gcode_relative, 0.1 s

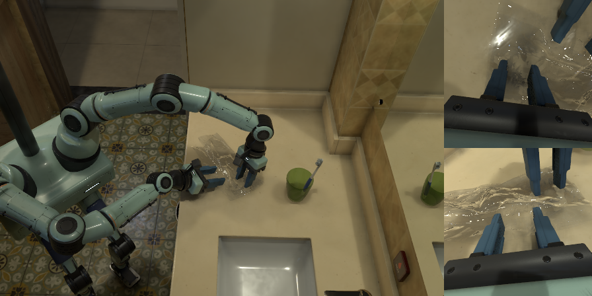R 297 418 802, 20 87 -45, 97 -23 0, 46. L 370 476 800, -2 -26 -97, -100 7 0, 34. Camera 918 -158 1961, -46 45 -77, 69 73 1

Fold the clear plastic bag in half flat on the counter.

T2 G91 G1 X-0.4 Y-0.3 Z0.0 A0.0 B0.0 C0.0 S33.6
